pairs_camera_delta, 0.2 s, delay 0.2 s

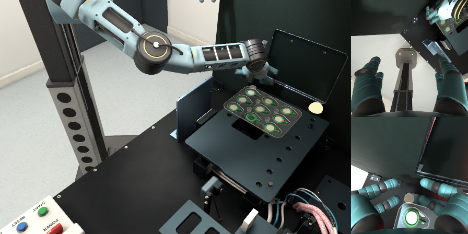R 301 -150 1037, 31 17 93, 87 34 -35, 36, tips 19 -26 111, 19 26 111, -19 26 110, -19 -26 111. L 98 -414 913, 1 71 70, 3 70 -71, 112, tips 19 66 131, 19 -66 131, -19 -66 131, -19 66 131. Camera 786, -1 -72 -70

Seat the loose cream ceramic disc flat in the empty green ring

R: position x=+0 y=+19 z=+19 rotation rx=-0.1 ry=+0.1 rz=+0.2 grip=-3 thumb thumb_x=+0 thumb_y=+2 thumb_z=-1 index index_x=+0 index_y=-1 index_z=-1 middle middle_x=+0 middle_y=+0 middle_z=-1 ring ring_x=+0 ring_y=+1 ring_z=-1 | L: rotation rx=-0.1 ry=+0.0 rz=+0.0
